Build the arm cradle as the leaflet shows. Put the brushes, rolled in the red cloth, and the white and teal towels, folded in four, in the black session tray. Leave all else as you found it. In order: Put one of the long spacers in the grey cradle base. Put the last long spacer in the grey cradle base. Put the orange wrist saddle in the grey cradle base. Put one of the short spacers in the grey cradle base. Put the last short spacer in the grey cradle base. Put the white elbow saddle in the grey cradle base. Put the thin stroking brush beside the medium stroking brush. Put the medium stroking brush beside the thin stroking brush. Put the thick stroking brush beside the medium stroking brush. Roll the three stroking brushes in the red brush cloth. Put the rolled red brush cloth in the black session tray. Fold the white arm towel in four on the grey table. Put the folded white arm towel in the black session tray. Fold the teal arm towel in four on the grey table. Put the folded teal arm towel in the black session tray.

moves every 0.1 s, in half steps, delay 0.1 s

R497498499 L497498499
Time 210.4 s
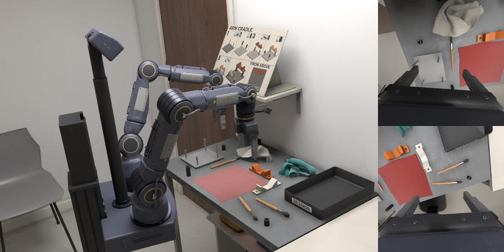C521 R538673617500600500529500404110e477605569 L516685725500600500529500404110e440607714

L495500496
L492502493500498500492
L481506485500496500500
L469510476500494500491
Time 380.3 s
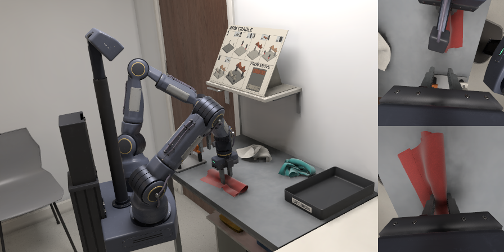C521 R518730664500600500587500549027e504624603 L497704698500600500415500447032e432600701

hold
hold
hold
hold
hold
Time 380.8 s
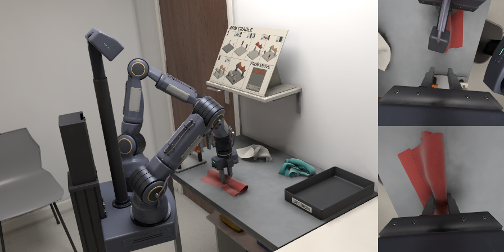C521 R518730664500600500587500549027e504624603 L497704698500600500415500447032e432600701

hold
hold
hold
hold
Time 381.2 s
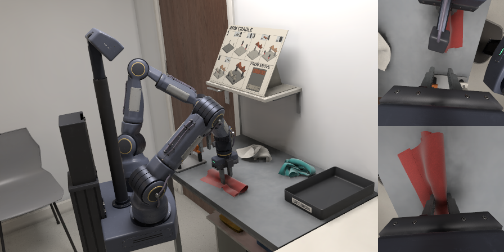C521 R518730664500600500587500549027e504624603 L497704698500600500415500447032e432600701

hold
hold
hold
hold
hold
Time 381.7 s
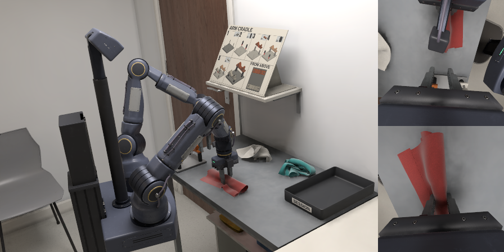C521 R518730664500600500587500549027e504624603 L497704698500600500415500447032e432600701

hold
hold
hold
hold
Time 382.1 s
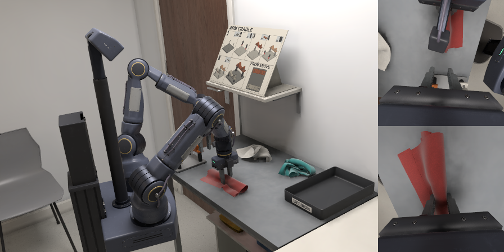C521 R518730664500600500587500549027e504624603 L497704698500600500415500447032e432600701

hold
hold
hold
hold
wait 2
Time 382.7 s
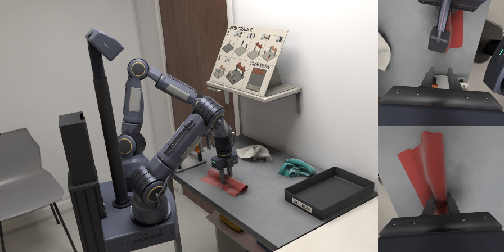C521 R518730664500600500587500549027e504624603 L497704698500600500415500447032e432600701

hold
hold
hold
hold
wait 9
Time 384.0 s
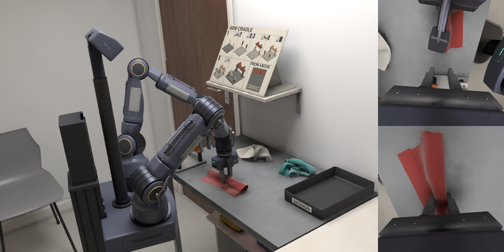C521 R518730664500600500587500549027e504624603 L497704698500600500415500447032e432600701

hold
hold
hold
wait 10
L498494501500496500500
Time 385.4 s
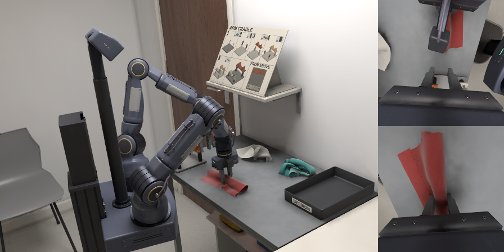C521 R518730664500600500587500549027e504624603 L497704698500600500415500447032e432600701

L497488504500494500500
R497496499 L498476508500488500500
R497492499 L496464514500482500500
R500488500 L494454519499476498500
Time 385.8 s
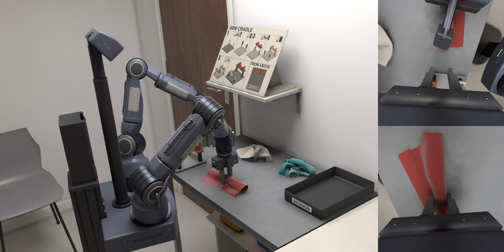C521 R517729664500600500587500549027e504624603 L497699700500600500420500440032e429600701

R500482500 L495450521501470497503
R500474500 L501456522500468496500
R500468500 L505466522498468496505
R502464499502502499500 L509476520497468495500
